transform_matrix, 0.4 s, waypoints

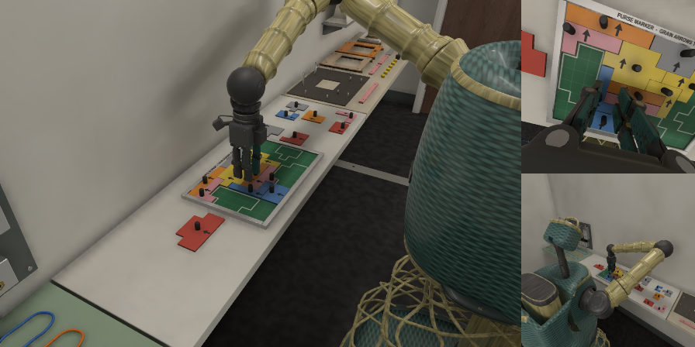R 594 39 67, 0 0 -100, -11 -99 0, 28. Camera 241 836 657, 30 -76 -57, -93 -37 1
matrix: 0.994 -0.112 0.004 0.594 -0.112 -0.994 -0.002 0.039 0.004 0.002 -1.000 0.067; gripper: 0.028

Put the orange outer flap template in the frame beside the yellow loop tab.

matrix: 0.994 -0.113 0.002 0.584 -0.113 -0.994 -0.002 -0.105 0.002 0.002 -1.000 0.080
